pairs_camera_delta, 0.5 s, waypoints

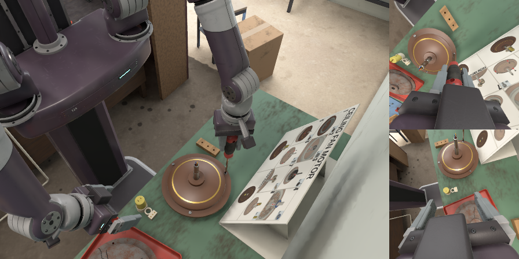R -173 178 691, 39 15 91, 73 54 -41, 94. L 96 40 804, 0 60 80, 100 -6 4, 34. Base. Camera 865, 0 -60 -80

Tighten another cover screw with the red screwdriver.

R: position x=+1 y=+1 z=+0 rotation rx=+0.0 ry=-0.1 rz=+0.0 | L: position x=+2 y=+4 z=+4 rotation rx=+0.2 ry=+22.0 rz=+28.8 grip=-10 | base forward=+0 left=+0 turn_left=+0.0
